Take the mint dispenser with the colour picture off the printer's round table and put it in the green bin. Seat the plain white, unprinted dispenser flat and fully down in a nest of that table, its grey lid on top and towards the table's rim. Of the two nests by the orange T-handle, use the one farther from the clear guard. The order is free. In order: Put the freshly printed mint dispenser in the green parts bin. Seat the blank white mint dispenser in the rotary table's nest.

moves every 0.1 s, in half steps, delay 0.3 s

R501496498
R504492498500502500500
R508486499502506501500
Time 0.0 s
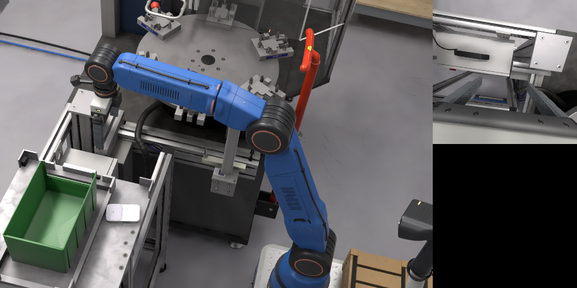C550 R456873567500600500521500598128

R514478501502512504500
R520474500501516506495
R527466500502522507500
R534458498502526507490
R538456498502528507500
R539460501504528508483
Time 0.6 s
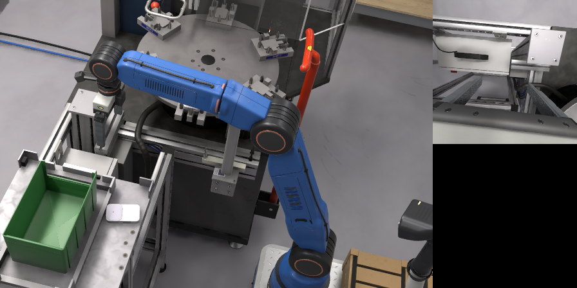C550 R459870567498600501527500596128

R540462502505528506500
R545462503505530506475
R545464503505530506500
R546466501505528506492
R545468503505528506500
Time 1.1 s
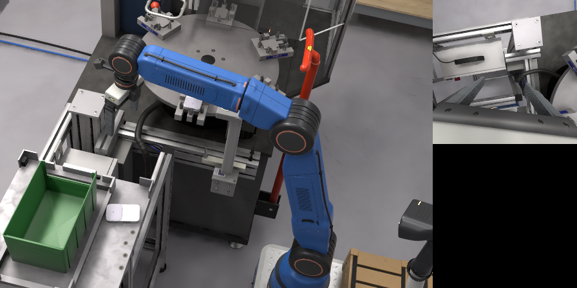C550 R469860568492600505552500585111

R545468506506528505493
R546468509506528505500
R547470507506528505493
R547472507506530505500
R547474507508530503495
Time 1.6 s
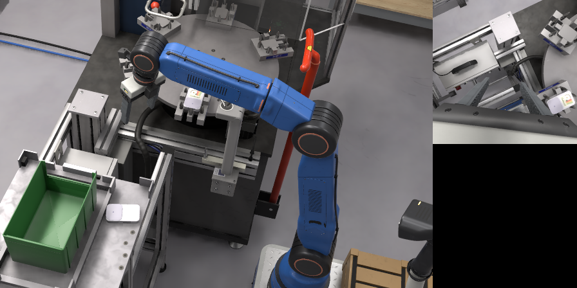C550 R479853569488599512572500570088

R546478509508528503500
R547480510508528503497
R547480510508530503500
R546482511509530501500
R543486512509530501500
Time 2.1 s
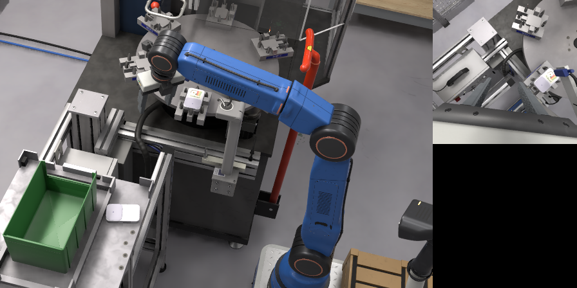C550 R493846572489597522589500545076

R543488512509530501500
R543492512509530501500
R541494512509528501500
R539494514510528500500
R538498513508530499500
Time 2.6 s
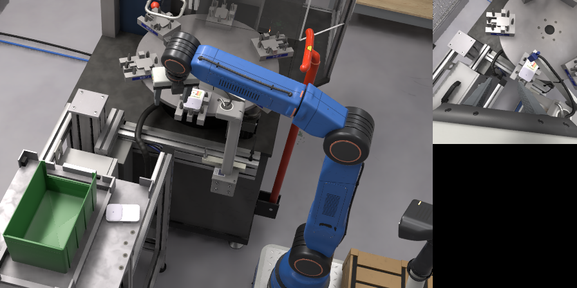C550 R505842576494595531598500519073

R533500512508528499500
R528500513508526499500
R523504512506520499500
R521508513503514500500
R518506513
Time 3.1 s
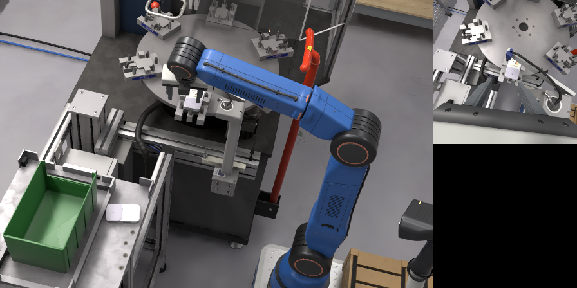C550 R515843580503592539600500492073

R515506511501502498500
R511504505
hold
R503496500
hold
